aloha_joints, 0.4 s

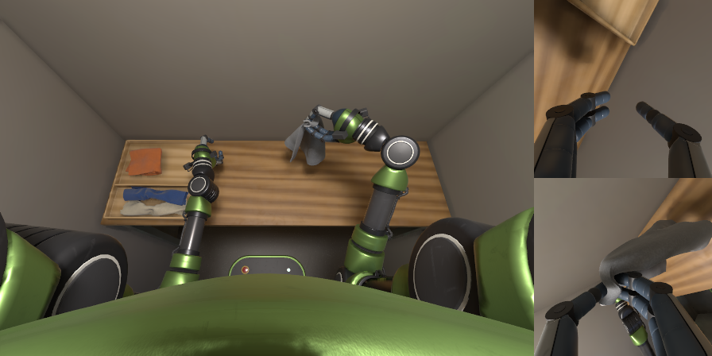R joints 15 -8 135 72 -70 134, 491 -129 379, 46 59 -66, -48 -45 -75, 2, tips 0 -23 144, 12 -3 143, -12 -4 144. L joints -6 -17 106 103 17 97, 556 202 161, 74 -8 -67, 64 38 66, 35, tips 0 27 145, 12 -26 146, -12 -26 146. Torso joints 795. Base. Head 0 66. Camera 92 0 918, 41 0 -91, 0 -100 0
[-0.106, -0.303, 1.855, 1.804, 0.300, 1.692, 0.28, 0.000, 0.027, 0.145, 0.012, -0.026, 0.146, -0.012, -0.026, 0.146, 0.263, -0.145, 2.350, 1.264, -1.215, 2.343, 0.02, 0.000, -0.023, 0.144, 0.012, -0.003, 0.143, -0.012, -0.004, 0.144, 0.795, 0.000, 0.000, 0.000, 0.001, 1.150]

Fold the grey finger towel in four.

[-0.109, -0.302, 1.858, 1.781, 0.277, 1.696, 0.28, 0.000, 0.027, 0.145, 0.012, -0.026, 0.146, -0.012, -0.026, 0.147, 0.263, -0.145, 2.349, 1.266, -1.215, 2.340, 0.00, 0.000, 0.001, 0.133, 0.012, -0.018, 0.135, -0.012, -0.021, 0.134, 0.795, 0.000, 0.000, 0.000, 0.002, 1.149]
